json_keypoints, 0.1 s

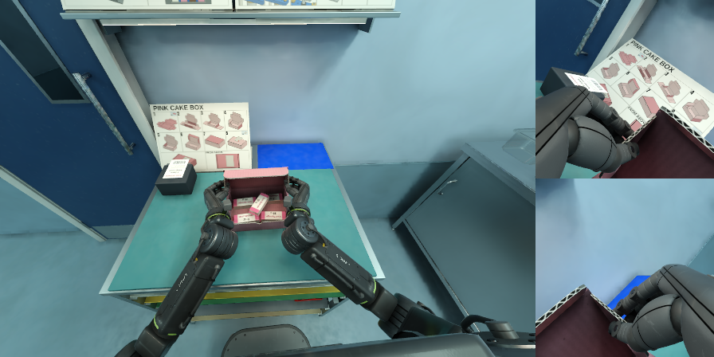R 520 -107 1024, 87 44 -22, 46 -89 4, 2, tips 15 37 103, 19 51 108, 3 50 107, -10 46 103, -23 40 91. L 522 91 1026, 86 -47 -22, -49 -87 -4, 2, tips 14 -38 103, 16 -52 107, 2 -52 107, -10 -47 103, -23 -40 92. Base. Head -5 46. Camera 127 -7 1452, 69 -6 -72, -9 -100 0
{"right": {"points": [415.6, -160.6, 1050.2, 514.9, -97.9, 1023.3, 524.9, -117.0, 1024.3], "thumb": [14.8, 36.5, 103.3], "index": [19.1, 51.1, 107.6], "middle": [3.2, 50.2, 107.0], "ring": [-10.1, 45.6, 102.9], "little": [-23.3, 40.2, 91.3]}, "left": {"points": [419.0, 147.3, 1052.1, 516.5, 81.8, 1025.0, 527.1, 100.8, 1026.0], "thumb": [13.6, -37.7, 103.1], "index": [16.5, -52.4, 107.2], "middle": [2.1, -51.9, 107.5], "ring": [-10.4, -47.1, 102.9], "little": [-23.2, -40.4, 91.7]}, "base": [0.0, 0.0, 0.000], "head": [-0.089, 0.804]}

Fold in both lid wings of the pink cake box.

{"right": {"points": [406.8, -155.6, 1029.8, 505.1, -90.6, 1004.7, 514.8, -108.1, 1005.5], "thumb": [15.7, 54.6, 94.5], "index": [15.8, 29.6, 99.1], "middle": [3.9, 37.6, 101.6], "ring": [-10.1, 40.8, 100.7], "little": [-23.4, 40.2, 91.3]}, "left": {"points": [410.0, 142.8, 1032.6, 506.3, 74.9, 1007.5, 516.7, 92.4, 1008.3], "thumb": [15.7, -55.4, 94.4], "index": [16.4, -32.2, 99.9], "middle": [3.4, -38.9, 102.1], "ring": [-9.9, -42.8, 101.3], "little": [-23.1, -40.3, 91.7]}, "base": [0.1, 0.0, 0.000], "head": [-0.092, 0.803]}
